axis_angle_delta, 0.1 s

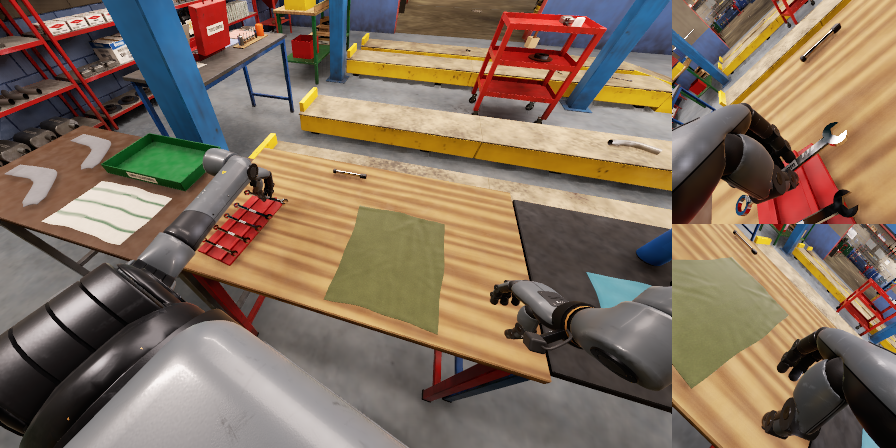R 455 -160 144, 0 0 -100, 91 42 0, 50, tips 17 13 124, 27 80 125, 6 80 124, -16 80 121. L 525 574 69, 0 -1 -100, -99 -15 0, 7, tips 17 -33 124, 24 -58 125, 6 -57 125, -14 -42 56. Base. Camera 117 41 650, 55 34 -76, 52 -85 0

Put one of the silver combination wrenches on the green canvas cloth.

right position: 0.0 -0.1 0.0; gripper: 5.0; thumb: -0.1 0.0 0.0; index: 0.0 0.0 0.0; middle: 0.0 0.0 0.0; ring: 0.0 0.0 0.0
left position: -0.4 -3.2 0.4; rotation: 0.07 -0.25 -0.97 0.1; gripper: 0.0; thumb: 0.1 -1.3 -0.4; index: 0.0 0.6 -0.2; middle: 0.0 0.6 -0.3; ring: 0.0 0.1 0.1
